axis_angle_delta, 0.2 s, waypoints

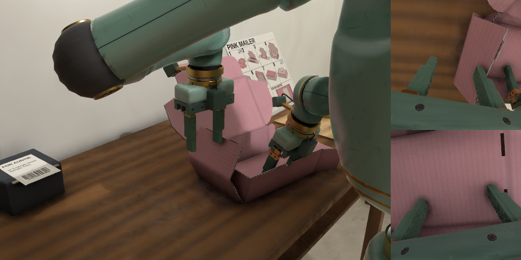R 331 44 17, 35 8 -93, 24 -97 0, 89. L 330 244 131, 0 0 -100, 15 -99 0, 55. Base. Camera -317 619 463, 81 -44 -38, -48 -88 0

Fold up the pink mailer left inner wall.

right position: 0.0 -0.2 -1.2; rotation: -0.26 0.75 -0.61 0.9
left position: 0.3 -1.0 -0.2; rotation: 0.77 -0.46 0.44 0.3; gripper: 5.6
base: 0.0 0.0 0.0
